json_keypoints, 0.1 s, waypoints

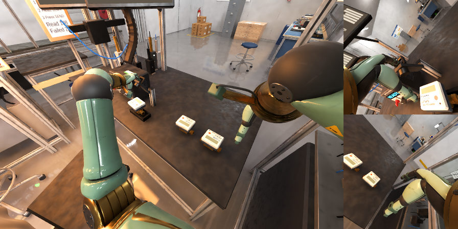R 382 42 332, 0 0 -100, 100 0 0, 81, tips 13 -10 103, 18 89 104, 3 90 105. L 414 561 219, 32 30 -90, -87 -28 -41, 81, tips 13 10 103, 17 -89 104, 4 -91 105. Camera 120 58 563, 54 46 -71, 64 -76 0
{"right": {"points": [382.4, 42.4, 452.0, 331.7, 42.2, 332.1, 432.3, 42.2, 331.8], "thumb": [12.6, -10.3, 103.3], "index": [17.8, 89.0, 104.3], "middle": [3.4, 89.6, 105.3]}, "left": {"points": [375.6, 524.7, 326.3, 370.4, 546.7, 198.1, 457.8, 575.2, 238.9], "thumb": [12.8, 10.4, 103.3], "index": [17.5, -88.5, 104.4], "middle": [3.9, -90.9, 104.9]}}

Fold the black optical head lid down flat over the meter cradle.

{"right": {"points": [381.7, 41.9, 451.6, 331.1, 41.8, 331.7, 431.7, 41.7, 331.5]}, "left": {"points": [353.6, 527.7, 313.7, 349.7, 548.9, 185.3, 437.6, 575.5, 226.4], "thumb": [12.7, 10.3, 103.3], "index": [17.3, -87.7, 104.6], "middle": [2.9, -87.9, 105.9]}}
